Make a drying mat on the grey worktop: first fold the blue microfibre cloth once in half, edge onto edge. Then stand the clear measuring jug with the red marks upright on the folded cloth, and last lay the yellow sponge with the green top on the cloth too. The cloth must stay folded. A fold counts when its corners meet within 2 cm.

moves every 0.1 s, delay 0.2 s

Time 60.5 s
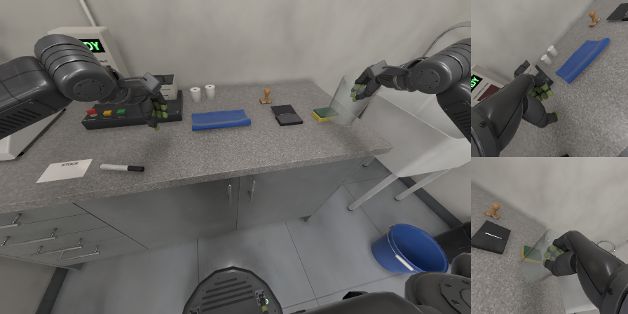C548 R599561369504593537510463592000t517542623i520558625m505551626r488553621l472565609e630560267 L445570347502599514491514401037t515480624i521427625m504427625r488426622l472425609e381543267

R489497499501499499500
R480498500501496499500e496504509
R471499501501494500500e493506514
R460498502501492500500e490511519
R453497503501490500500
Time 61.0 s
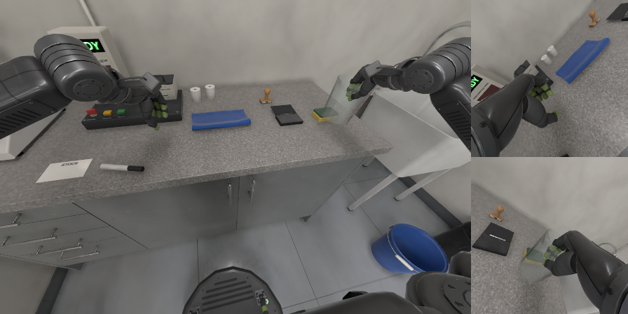C549 R592561370503593538506462592000t517542623i521558624m506551626r488553621l472565609e628562270 L445570347502599514491514401037t515480624i521427625m504427625r488426622l472425609e381543267

R448498503501489499500
R445498503501489499500
R445498503501489499500
R446498503501489500500
R446498503501488500500
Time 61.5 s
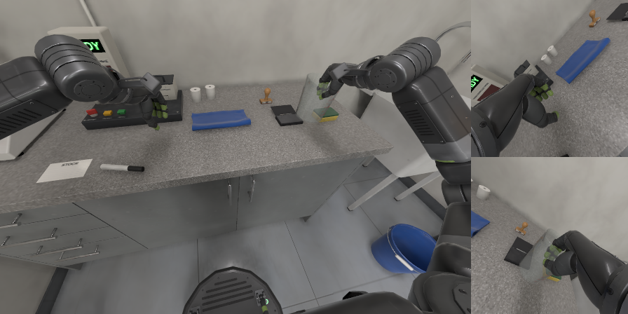C548 R567561372497592539489461592000t517542623i521558624m506551626r488553621l472565609e619569285 L445570347502599514491514401037t515480624i521427625m504427625r488426622l472425609e381543267

R446498503501488500500
R445498503502489500500
R445498503502489500500
R446498503501489500500
R446498503501489500500e470500522
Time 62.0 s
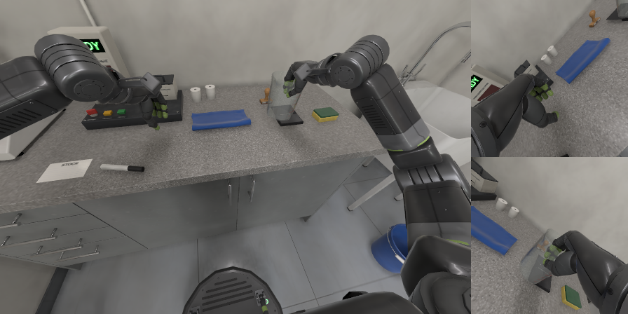C548 R540561375489592539472460587000t517542623i521558624m506551626r488553621l472565609e605573299 L445570347502599514491514401037t515480624i521427625m504427625r488426622l472425609e381543267

R446498503502489500500t499524488m499488493r500497499
R446498503502489500500
R447499503501488500500
R448500504501488500500
R452501503501490500500
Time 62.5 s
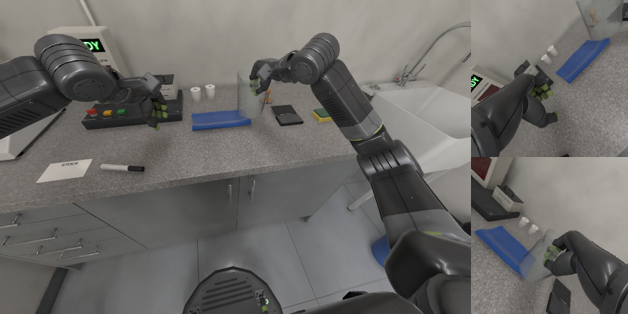C548 R513561377482591536455459579000t517542623i521558624m507551626r487552621l472565609e588572309 L445570347502599514491514401037t515480624i521427625m504427625r488426622l472425609e381543267

R455502503502491500500
R459503502502492500500
R460506502501492500500
R462506502501492500500
R464506502501492500500m498487493r501496498
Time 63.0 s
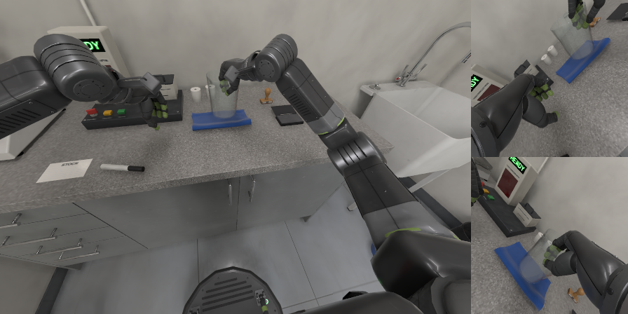C549 R490563379477591534442459571000t517542623i521558624m507551626r487552621l472565609e573572315 L445570347502599514491514401037t515480624i521427625m504427625r488426622l472425609e382543267

R470507502501493500500
R479508501501495501500
R489510500
R496512499m499489494r500498499
R499512499501500500500
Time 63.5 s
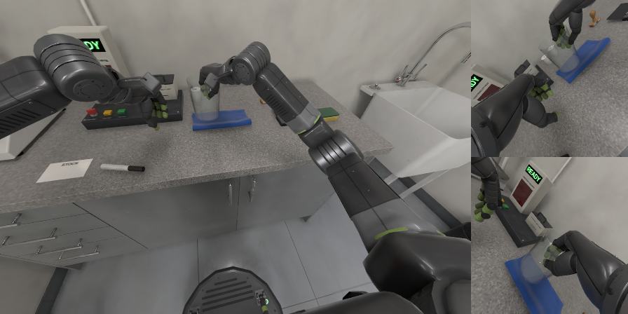C549 R477568380474591532436459564000t517542623i521558624m505551626r488551620l472565609e564574316 L445570347502599514491514401037t515480624i521427625m504427625r488426622l472425609e382543267

R500511499
R501508499t499513495i500493498m503494497r500499500
Rt501500500i500499500m502499500r501500500e503500500
Rt500499500i500501500m501501500r500501500l500501500
Rt500499500i500501500m500502500r500502500l500502500
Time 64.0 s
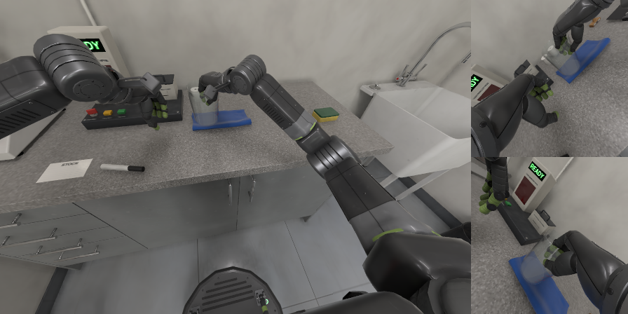C549 R476573380474591532435459564000t517541624i521559625m503551626r488552621l472565609e565577315 L445570347502599514491514401037t515480624i521427625m504427625r488426622l472425609e382543267

Rt500499499i500502499m500502499r500503500l500503500
Rt500498499i500503499m501503499r500503500l500503500
Rt499491500i500510500m501511499r500508500l500508500
Rt498491501i500508501m501511500r500509501l500506501
Ri500504501r500508501l500503500
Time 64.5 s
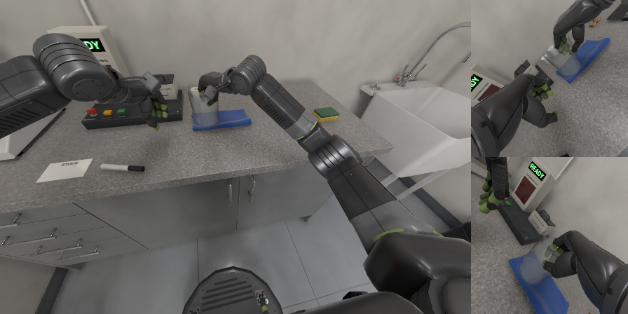C549 R476573380474591533436458564009t517536623i521564624m504557625r488557621l472570609e565576315 L445570347502599514491514401037t515480624i521427625m504427625r488426622l472425609e382543267

Ri500499501l500498500
Ri500497500l500496500
Rt500499500i500496500l500496500
Rl500496500
hold
hold
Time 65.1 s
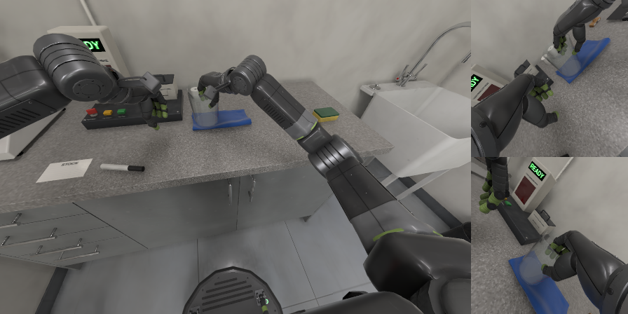C549 R476573380474591533436458564021t515529624i521565625m504565625r488565622l472570609e565576315 L445570347502599514491514401037t515480624i521427625m504427625r488426622l472425609e382543267

hold
hold
R501499499
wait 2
R502489498t500494500i500506500m500506500r500506500l501505500
R502477498t500491500i500510500m500510500r500510500l501509500
R502465498t500492500m500508500
R505463498499500500500t500499500i500501500m500501500r500501500l500501500
R520471502498502499500t500496500i500503500m500503500r500503500l500503500
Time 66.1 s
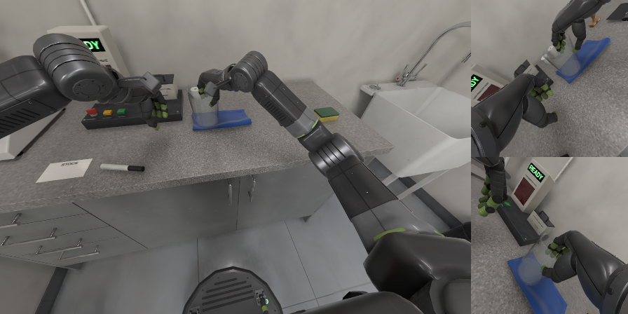C549 R477568380474591533435458564034t515523624i521572625m504572625r488572622l473574609e564572316 L445570347502599514491514401037t515480624i521427625m504427625r488426622l472425609e382543267

R537482506497504499500t500491500i500509500m500509500r500509500l500508500
R551493509496506498500t500485500i500515500m500515500r500513500l500515500
R556497510495506498500t500483500i500517500m500517500r500515500l500513499
R557500510495506497500t500487500r500512500
R557502510495506498500t500493500l500505498
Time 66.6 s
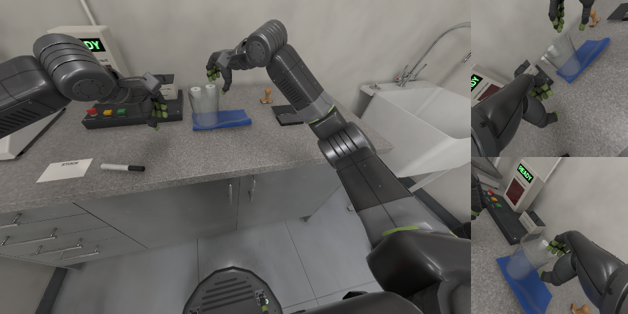C549 R492558382478593530439463570059t515510624i521585626m504584625r488584622l472588609e573567316 L445570347502599514491514401037t515480624i521427625m504427625r488426622l472425609e382543267

R556503510495506498500e529496491
R557505511495506497500
R556506510495506497500
R556508510495507497500
R555509510495507498500
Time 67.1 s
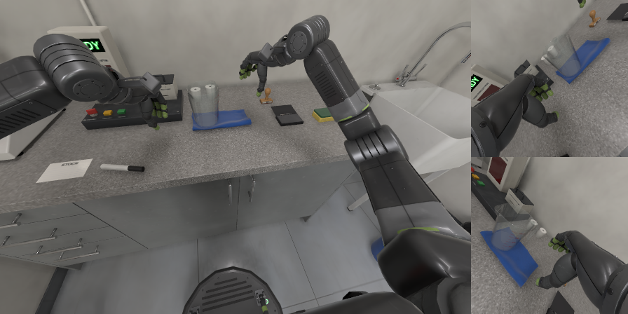C548 R520560388484596524445471578078t515500624i521593625m504593625r488593622l473593608e587566311 L445570347502599514491514401037t515480624i521427625m504427625r488426622l472425609e381543267

R555511510495507497500
R554512510494506497500
R555512510495506497500
R555512510495506498500
R554514510495506498500
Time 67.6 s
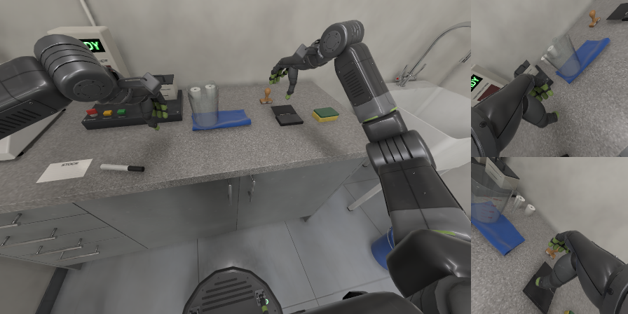C548 R548566393490598516453482586078t515500624i521593625m504593625r488593622l473593608e596565307 L445570347502599514491514401037t515480624i521427625m504427625r488426622l472425609e381543267

R554513510495506497500
R554512510496506497500
R554512510496506497500
R554512510496507497500
R552512510495506497500
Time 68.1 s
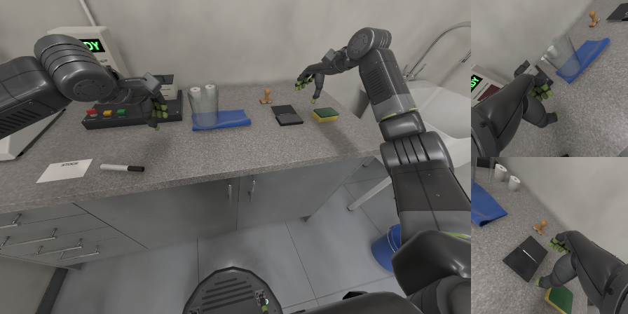C548 R576573398495600508462491592078t515500624i521593625m504593625r488593622l473593608e599563305 L445570347502599514491514401037t515480624i521427625m504427625r488426622l472425609e381543267

R550512509496506497500
R540509507497505498500
R529506504498504498500
R513501502
R504499500
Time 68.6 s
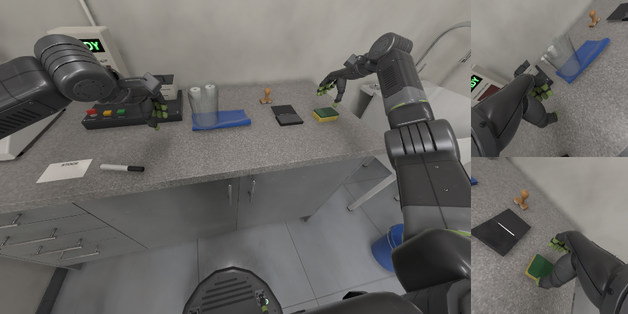C549 R600580402498600501471499596078t515500624i521593625m504593625r488593622l473593608e595555308 L445570347502599514491514401037t515480624i521427625m504427625r488426622l472425609e381543267

R499498499500500499500
hold
hold
hold
hold
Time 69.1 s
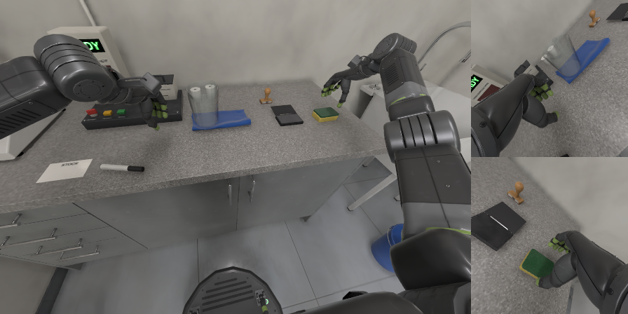C549 R602580403500600500472500596078t515500624i521593625m504593625r488593622l473593608e594553308 L445570347502599514491514401037t515480624i521427625m504427625r488426622l472425609e381543267

hold
R498498498
R497498498
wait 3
R501507500500502500500
R502516501500503500500
R502524502500504500500
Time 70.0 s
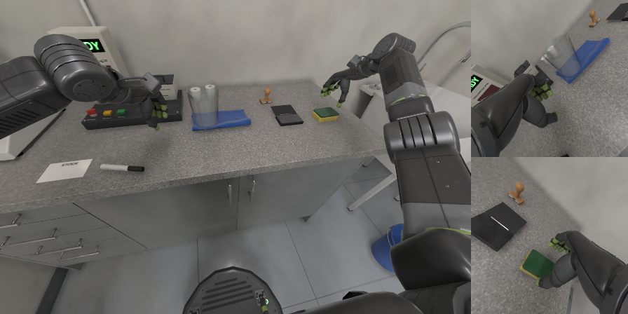C549 R602580403500600500472500596078t515500624i521593625m504593625r488594622l473593608e595554308 L445570347502599514491514401037t515480624i521427625m504427625r488426622l472425609e381543267

R501525502
R500525500500502500500
R500523499t500503500i500498500m500497500r500498500l500498501
R500520498t500502500i500499500m500499500r500496500e504510496
R499517498t500507501i500497501m500498500r500496500l500498501
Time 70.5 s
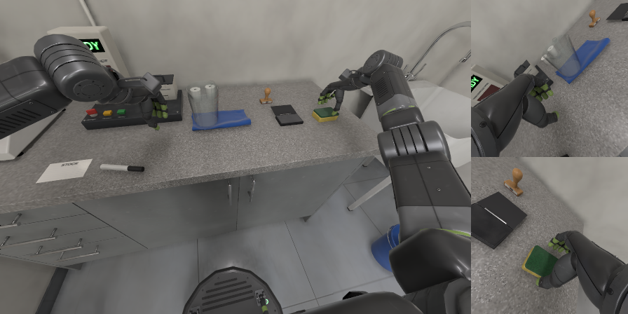C549 R603593404500600500476500597078t515500624i521593625m504593625r488593622l473593608e596561307 L445570347502599514491514401037t515480624i521427625m504427625r488426622l472425609e381543267

R499509498t500503500i500497500m500497500
Rt500504500i500498500m500499500
R499498499t500499500i500501500m500498500
Rt500502500i500497500m500496500r500497500l500497501
Rt500504500i500490500m500491500r500495500l500495501
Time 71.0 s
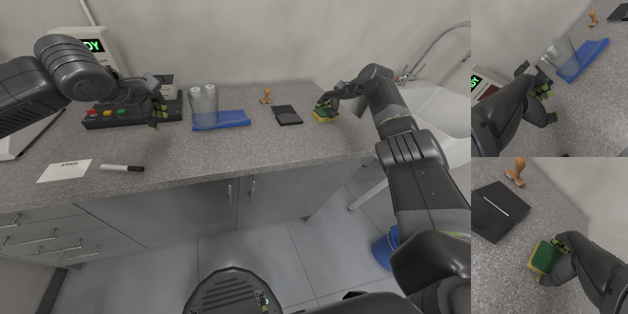C549 R603599404500600500477500597069t515506625i521590626m504590625r488589622l473591609e597563306 L445570347502599514491514401037t515480624i521427625m504427625r488426622l472425609e381543267

Rt500509500m500495500
Rt500503500i500497500m500495500r500495500l500497500
Rt500503500i500496500m500496500r500495500l500497499
Rl500497500
Rl500498500
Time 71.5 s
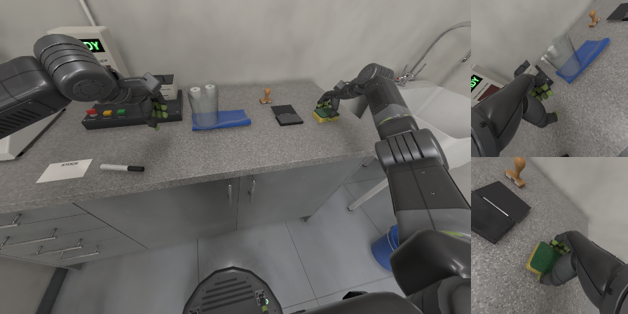C549 R603599404500600500477500597059t515509625i521583626m504582626r488582622l473584609e597563306 L445570347502599514491514401037t515480624i521427625m504427625r488426622l472425609e381543267

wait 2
Rt500504500
hold
Rt500503499m500498499r500494500l500495500
Rt500508499i500495499m500496499l500494500
Rt500514499i500492499m500495499r500494500
Rt500514499i500492499m500495499r500495500l500497500
R499492498t500513499i500492499m500495499r500495500l500497500
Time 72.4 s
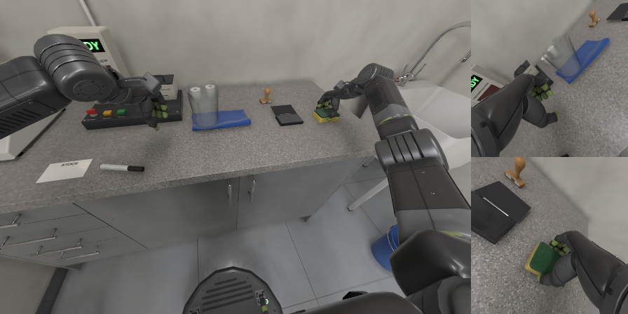C549 R603599404500600500477500597054t515510624i520579625m504579625r488577622l473577609e597563306 L445570347502599514491514401037t515480624i521427625m504427625r488426622l472425609e381543267

R499484498t500508499i500494499m500495500r500494500l500496500
R499476499t499506500l500496500
R499473499t499504500i500497500r500495499l500497500
R499474499t499503500l500498500
R499479498l500498500
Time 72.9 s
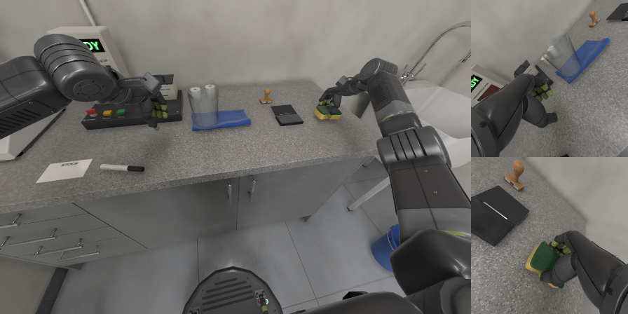C549 R603593404500600500477500597045t516514624i520574625m504574625r487572622l472572609e596559307 L445570347502599514491514401037t515480624i521427625m504427625r488426622l472425609e381543267

R499488498t499504500i501498500
Rt499504500
Rt499504500m500499500
Ri500499500
Rt499504500
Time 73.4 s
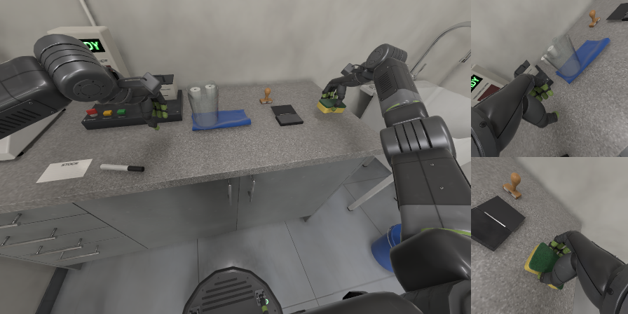C549 R603586404500600500477500597049t516511625i521575625m504574625r487571622l472570610e595556308 L445570347502599514491514401037t515480624i521427625m504427625r488426622l472425609e381543267

R494498498
R485498498
R471498497
R457498496500501500500
R447497496
R444497496500501500500
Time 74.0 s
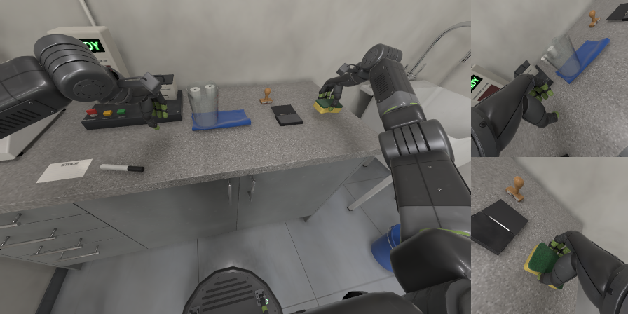C549 R595586404500600500477500597050t516510625i521575626m504574625r487571622l472570610e596561307 L445570347502599514491514401037t515480624i521427625m504427625r488426622l472425609e381543267

R443497496500501500500e491507504
R442498495500501500500e488505506
R442498495500501500500e484504508
R444498496500501501500
R444499496500501501500
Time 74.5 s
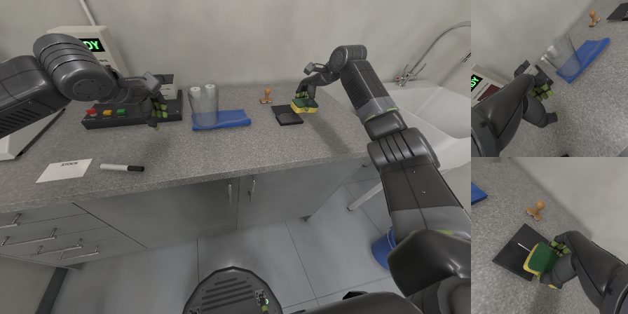C549 R568586402500600500479500598050t516510625i521575626m504574625r487571622l472570610e592565309 L445570347502599514491514401037t515480624i521427625m504427625r488426622l472425609e381543267

R447498497500501500500
R448499496500501500500
R451499496
R453500496500501500500
R454500497
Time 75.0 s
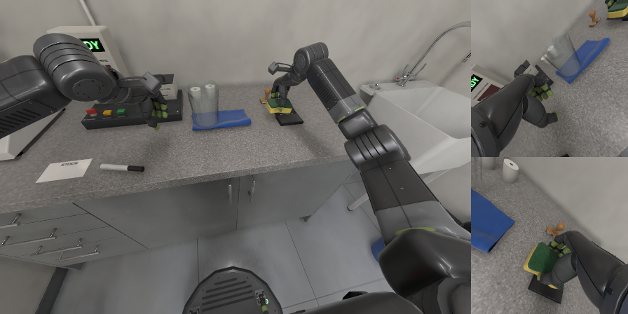C549 R541586401500600500481500598050t516510625i521575626m504574625r487571622l472570610e580566314 L445570347502599514491514401037t515480624i521427625m504427625r488426622l472425609e381543267

R453501497501501500500
R454502496e472497506
R453501496e469494506
R454500496500501500500
R457502497
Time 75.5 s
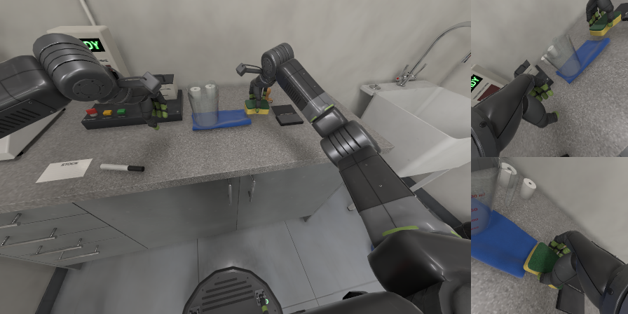C549 R518587400500600500482500598050t516510625i521575626m504574625r487571622l472570610e566565317 L445570347502599514491514401037t515480624i521427625m504427625r488426622l472425609e382543267

R462505497
R473508498
R486512498
R496514498
R501515499
